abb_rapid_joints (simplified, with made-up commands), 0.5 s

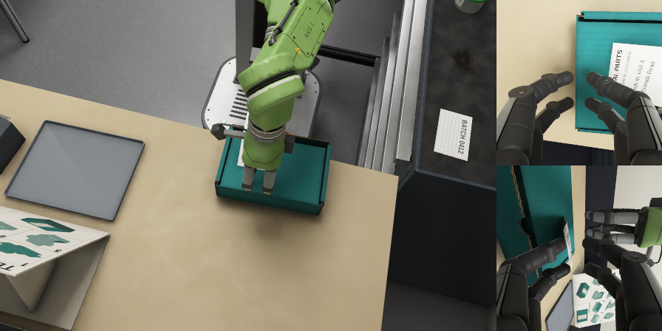R joints -51 -18 46 75 -38 -66 76, 549 108 137, 94 8 -32, 32 2 95, 17, tips 18 -21 146, 18 12 146, -18 13 146, -18 -20 146. L joints -7 39 44 17 38 -117 49, 685 133 125, 9 1 -100, -99 -7 -9, 14, tips 18 15 147, 18 -15 146, -18 -14 146, -18 15 147. Torso joints 708. Base. Camera 1036 190 841, -45 -11 -88, -26 96 2
T_ROB_R: MoveAbsJ [-51.1,-17.6,46.0,75.4,-37.7,-65.6,76.1], v10, fine, tool0;
T_ROB_R: g_MoveTo 16.9;
T_ROB_R: Set_thumb [18.3,-21.3,145.7];
T_ROB_R: Set_index [18.4,11.6,145.7];
T_ROB_R: Set_middle [-18.4,13.0,145.7];
T_ROB_R: Set_ring [-18.4,-19.9,145.9];
T_ROB_L: MoveAbsJ [-6.5,39.1,44.3,16.6,38.0,-116.6,49.3], v10, fine, tool0;
T_ROB_L: g_MoveTo 14.1;
T_ROB_L: Set_thumb [18.4,15.2,146.5];
T_ROB_L: Set_index [18.4,-15.0,146.3];
T_ROB_L: Set_middle [-18.4,-14.4,146.4];
T_ROB_L: Set_ring [-18.4,15.4,147.1];
Set_torso [707.7];
Set_base [0.0,0.0,0.0];

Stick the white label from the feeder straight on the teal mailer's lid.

T_ROB_R: MoveAbsJ [-49.3,-10.0,43.8,68.9,-37.9,-63.2,75.0], v80, fine, tool0;
T_ROB_R: g_MoveTo 18.5;
T_ROB_R: Set_thumb [18.3,-22.3,146.7];
T_ROB_R: Set_index [18.4,11.8,145.8];
T_ROB_R: Set_middle [-18.4,13.9,145.7];
T_ROB_R: Set_ring [-18.4,-20.9,146.9];
T_ROB_L: MoveAbsJ [-6.6,38.6,47.7,15.5,39.7,-119.8,51.0], v40, fine, tool0;
T_ROB_L: g_MoveTo 14.3;
T_ROB_L: Set_thumb [19.0,15.0,146.3];
T_ROB_L: Set_index [18.4,-15.4,146.4];
T_ROB_L: Set_middle [-18.4,-15.4,146.5];
T_ROB_L: Set_ring [-18.4,15.5,146.7];
Set_base [-0.2,0.0,0.0];
